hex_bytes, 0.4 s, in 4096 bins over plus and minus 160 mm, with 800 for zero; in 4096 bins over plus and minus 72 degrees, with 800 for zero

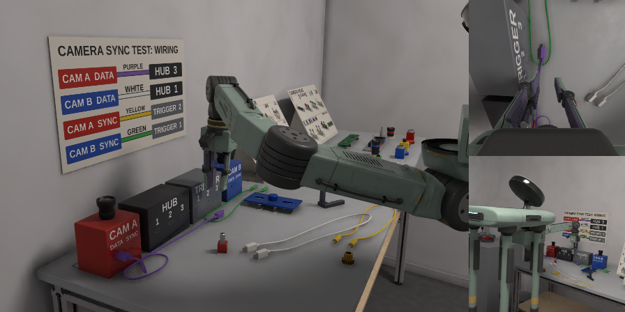R -47 350 1085, -6 100 3, 89 7 -45, 28. Base. Camera 1330, 0 25 97, 100 0 0

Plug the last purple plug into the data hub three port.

94C7C2A7B88880787AC38800800800
